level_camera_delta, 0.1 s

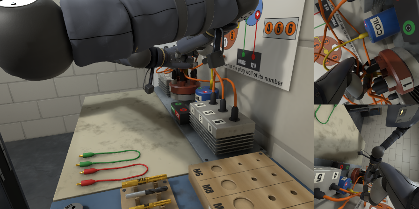R 105 112 564, 35 65 68, -88 0 47, 12, tips 17 28 106, 17 66 108, 6 44 74, -10 40 66, -21 39 60. L 102 161 787, 33 29 90, -94 6 33, 0, tips 16 -40 105, 19 -55 108, 6 -46 63, -10 -43 56, -22 -42 51. Base. Camera 321, -2 37 93, 100 6 0

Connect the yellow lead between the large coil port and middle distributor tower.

R500500500500500500501t500499500i500500500m500500499r500500500l500500500 L493511499496501506500t505480486i505522484m500501500r499499499l500500500 B500500500
